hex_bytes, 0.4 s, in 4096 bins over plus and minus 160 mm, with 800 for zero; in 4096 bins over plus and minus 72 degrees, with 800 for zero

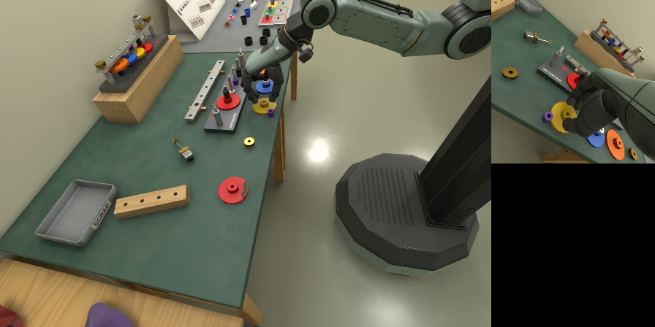R -14 451 597, -4 100 1, -97 -5 22, 30, tips 19 32 149, 31 80 150, 8 81 150, -13 48 80. Base. Camera 1310, -12 78 61, 99 15 0

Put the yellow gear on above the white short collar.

7F87FD847800800800C2C8008038008007ED80080080180080080280E800800800
